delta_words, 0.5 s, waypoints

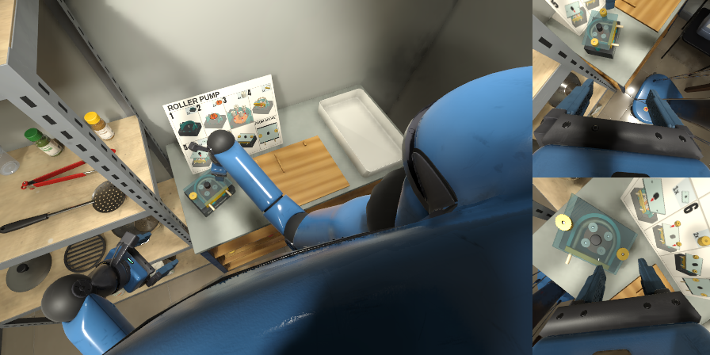R -161 757 434, -17 97 19, 10 -17 98, 58. L -282 656 129, 27 82 51, 75 15 -64, 94. Camera 912, 0 88 47, 100 0 0

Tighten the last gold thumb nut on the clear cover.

R right 24 up 11 near 26 tipaway 15 cw 1 tipleft 14 open 2 L right 0
